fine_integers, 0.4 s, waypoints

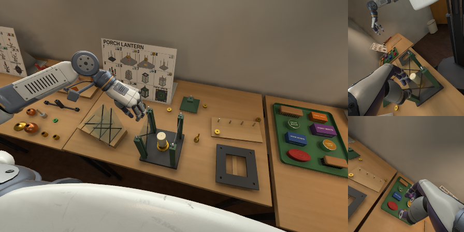R 416 -407 1107, 0 0 -100, 100 -2 0, 22, tips 15 21 124, 15 73 125, 6 43 74, -10 40 66, -21 40 59. L 400 238 989, -3 -10 -99, 9 99 -11, 14, tips 16 -35 123, 23 -63 124, 7 -63 124, -10 -40 64, -22 -39 58. Base. Head 14 55. Camera 120 16 1454, 56 14 -82, 24 -97 0
41596,-40746,110661,22440,21961,50,2222,1500,2113,12426,1497,7330,12485,600,4342,7401,-1015,4049,6603,-2117,3954,5938,40015,23796,98914,-1420,-31136,1642,1358,1551,-3461,12290,2340,-6311,12438,658,-6328,12432,-978,-4018,6443,-2154,-3904,5792,0,0,0,2397,9610

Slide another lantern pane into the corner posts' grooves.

41595,-40693,110682,22437,21956,26,2206,1490,2065,12420,1486,7285,12479,583,4398,7399,-1024,4011,6550,-2087,3957,5952,40215,39467,98381,-3067,-30981,2277,2161,1541,-2823,12453,2341,-6471,12526,659,-6527,12593,-981,-4023,6670,-2133,-3909,6018,-1,12,0,2404,9608
